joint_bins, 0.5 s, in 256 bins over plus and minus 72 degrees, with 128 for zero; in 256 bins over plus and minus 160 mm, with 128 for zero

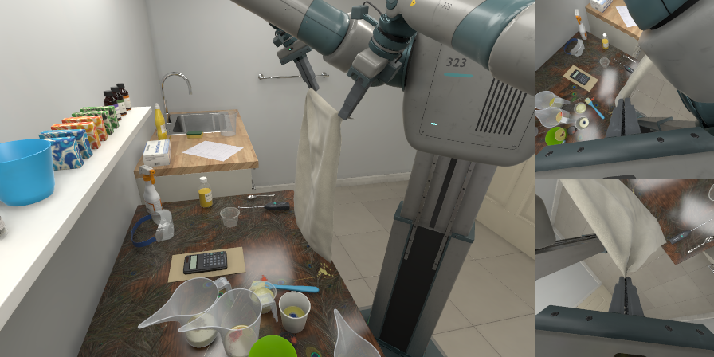R joints -55 141 -118 135 39 62 17, -73 -471 1335, -26 42 -87, -13 -91 -40, 3. L joints 92 -14 -72 121 93 -74 41, 198 -257 1336, -27 -44 -86, -96 15 23, 3. Torso joints 932. Camera 862 -38 1508, -73 -50 -46, -56 83 0

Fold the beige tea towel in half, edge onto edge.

133 123 149 125 133 118 143 0 118 129 114 127 113 134 124 10 129
